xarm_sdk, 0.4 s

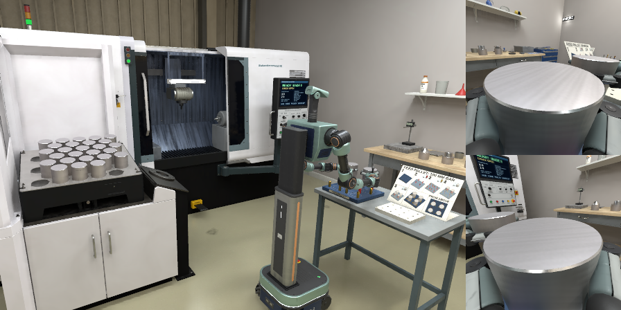R 671 -73 185, 71 71 1, 71 -71 1, 77, tips 0 -50 144, 12 44 146, -12 43 146. L 671 59 181, 71 -71 2, -71 -71 0, 77, tips 0 51 145, 12 -44 146, -12 -43 146. Base. Camera -1526 -1540 926, 51 82 -25, 85 -52 2
right.set_servo_cartesian([670.6, -73.4, 184.7, 42.5, -89.0, -177.6])
right.set_gripper_position(518)
right.move_thumb(0.0, -50.4, 144.1)
right.move_index(11.5, 43.7, 145.7)
right.move_middle(-11.5, 43.5, 145.8)
left.set_servo_cartesian([670.7, 58.5, 180.7, -14.0, -89.0, 148.9])
left.set_gripper_position(519)
left.move_thumb(0.0, 50.6, 144.6)
left.move_index(11.5, -43.6, 145.6)
left.move_middle(-11.5, -43.4, 145.6)
base.move(0.0, 0.0, 0.0)

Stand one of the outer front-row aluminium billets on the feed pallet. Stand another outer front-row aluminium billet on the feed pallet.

right.set_servo_cartesian([668.8, -72.3, 173.9, 139.3, -89.5, 85.6])
right.set_gripper_position(420)
right.move_thumb(0.0, -13.1, 139.4)
right.move_index(11.5, 19.8, 143.5)
right.move_middle(-11.5, 19.5, 143.5)
left.set_servo_cartesian([669.6, 57.2, 172.0, -146.3, -89.8, -78.7])
left.set_gripper_position(420)
left.move_thumb(0.0, 13.5, 139.5)
left.move_index(11.5, -19.8, 143.5)
left.move_middle(-11.5, -19.7, 143.5)
base.move(-0.2, 0.0, 0.0)
